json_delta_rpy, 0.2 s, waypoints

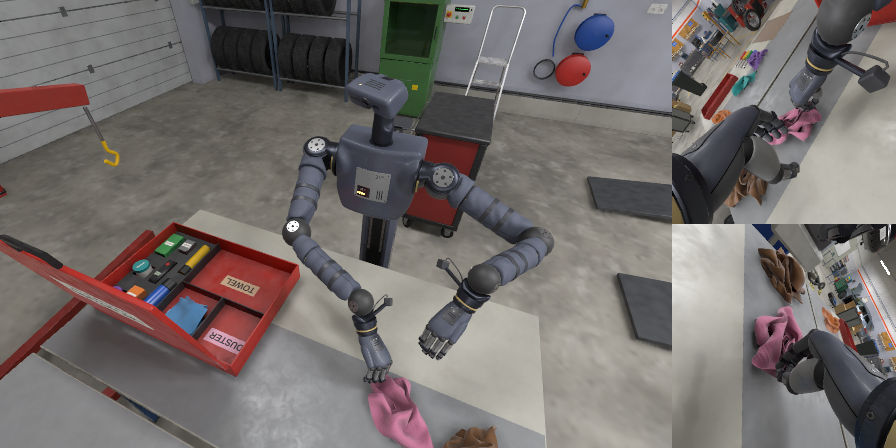R 608 188 49, 24 -7 -97, 53 85 7, 0, tips 15 44 123, 21 54 124, 4 55 124, -12 51 121, -28 54 109. L 519 316 183, 1 0 -100, -87 50 -1, 50, tips 15 -15 125, 21 -79 126, 4 -79 126, -13 -80 122, -28 -82 110. Base. Camera 1011 228 982, -69 -28 -67, -38 92 1

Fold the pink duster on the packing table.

{"right": {"position": {"x": 0.8, "y": -1.8, "z": 2.0}, "rotation": {"roll": 0.6, "pitch": -0.1, "yaw": 0.1}, "thumb": {"thumb_x": 0.2, "thumb_y": 1.6, "thumb_z": -1.1}, "index": {"index_x": 0.3, "index_y": -1.1, "index_z": -0.9}, "middle": {"middle_x": 0.0, "middle_y": -0.2, "middle_z": -0.1}, "ring": {"ring_x": 0.0, "ring_y": 0.8, "ring_z": 0.0}, "little": {"little_x": 0.1, "little_y": 0.0, "little_z": 0.0}}, "left": {"position": {"x": -0.2, "y": -0.4, "z": -0.4}, "rotation": {"roll": 0.0, "pitch": 0.0, "yaw": 0.2}, "grip": 0.51, "thumb": {"thumb_x": 0.1, "thumb_y": -0.3, "thumb_z": 0.0}, "index": {"index_x": 0.0, "index_y": -0.2, "index_z": 0.0}, "middle": {"middle_x": 0.1, "middle_y": 0.7, "middle_z": 0.0}, "ring": {"ring_x": 0.0, "ring_y": -0.2, "ring_z": 0.0}, "little": {"little_x": 0.1, "little_y": 0.4, "little_z": 0.0}}}
